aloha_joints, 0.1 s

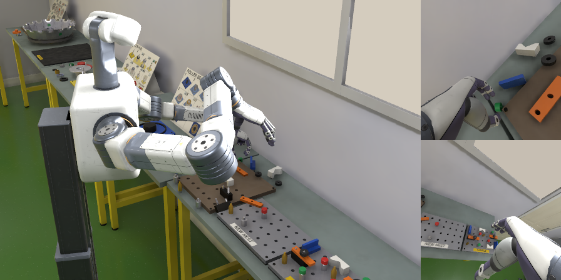R joints 108 50 -81 128 -103 93 -103, 461 -150 454, 0 0 -100, 100 0 0, 96, tips 15 -12 123, 21 106 124, 4 106 125, -13 107 122, -28 104 102. L joints 27 50 -27 54 64 -37 -10, 592 559 28, 2 0 -100, -99 -12 -2, 40, tips 15 -19 124, 24 -74 125, 6 -74 125, -10 -40 66, -21 -39 59. Torso joints 888. Base. Camera 133 -1459 1126, 14 88 -44, 99 -16 -1
[0.473, 0.869, -0.479, 0.938, 1.117, -0.645, -0.170, 0.41, 0.015, -0.019, 0.124, 0.024, -0.074, 0.125, 0.006, -0.074, 0.125, -0.010, -0.040, 0.066, -0.021, -0.039, 0.059, 1.884, 0.872, -1.416, 2.242, -1.800, 1.622, -1.793, 1.00, 0.015, -0.012, 0.123, 0.021, 0.106, 0.124, 0.004, 0.106, 0.125, -0.013, 0.107, 0.122, -0.028, 0.104, 0.102, 0.888, 0.000, 0.000, 0.000]

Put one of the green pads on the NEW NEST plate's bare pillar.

[0.478, 0.860, -0.479, 0.917, 1.125, -0.638, -0.189, 0.41, 0.015, -0.019, 0.124, 0.024, -0.074, 0.125, 0.006, -0.074, 0.125, -0.010, -0.040, 0.065, -0.021, -0.039, 0.059, 1.885, 0.871, -1.416, 2.242, -1.800, 1.622, -1.793, 1.00, 0.015, -0.012, 0.123, 0.021, 0.106, 0.124, 0.004, 0.106, 0.125, -0.013, 0.107, 0.122, -0.028, 0.104, 0.102, 0.888, 0.000, 0.000, 0.000]
